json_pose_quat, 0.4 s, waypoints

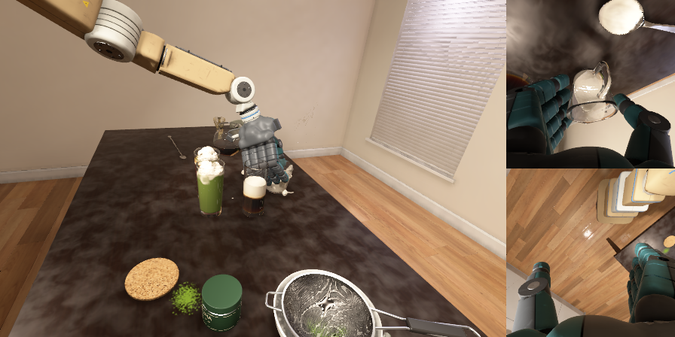R 290 -336 568, 0 0 -100, 0 100 0, 156, tips 0 -96 181, 43 93 184, 14 93 184, -14 93 184, -43 93 184. L 439 791 71, 47 13 -87, -7 99 11, 81, tips 0 58 180, 43 -50 184, 14 -50 184, -14 -50 184, -43 -50 184. Camera 678 74 437, -36 82 -44, 90 43 7
{"right": {"position": [0.290, -0.336, 0.568], "rotation": [0.001, 0.000, -1.000, 0.001], "gripper": 0.156, "thumb": [0.000, -0.096, 0.181], "index": [0.043, 0.093, 0.184], "middle": [0.014, 0.093, 0.184], "ring": [-0.014, 0.093, 0.184], "little": [-0.043, 0.093, 0.184]}, "left": {"position": [0.439, 0.791, 0.071], "rotation": [0.243, -0.021, 0.968, 0.063], "gripper": 0.081, "thumb": [0.000, 0.058, 0.180], "index": [0.043, -0.050, 0.184], "middle": [0.014, -0.050, 0.184], "ring": [-0.014, -0.050, 0.184], "little": [-0.043, -0.050, 0.184]}}

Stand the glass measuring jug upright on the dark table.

{"right": {"position": [0.290, -0.336, 0.569], "rotation": [0.001, 0.000, -1.000, 0.000]}, "left": {"rotation": [0.243, -0.020, 0.968, 0.064], "gripper": 0.107, "thumb": [0.000, 0.072, 0.180], "index": [0.043, -0.063, 0.184], "middle": [0.014, -0.063, 0.184], "ring": [-0.014, -0.063, 0.184], "little": [-0.043, -0.063, 0.184]}}
